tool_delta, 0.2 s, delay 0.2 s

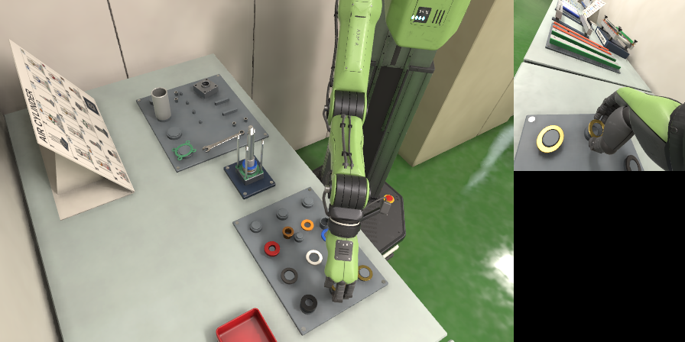R 208 844 386, 0 100 1, -11 1 -99, 33, tips 15 23 124, 24 71 126, 6 71 125, -10 41 62. Base. Camera 881, 2 77 64, 100 -3 0

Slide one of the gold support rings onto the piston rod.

R500499456500500500485t500503500i500498500m500497499r500500500 B500500500
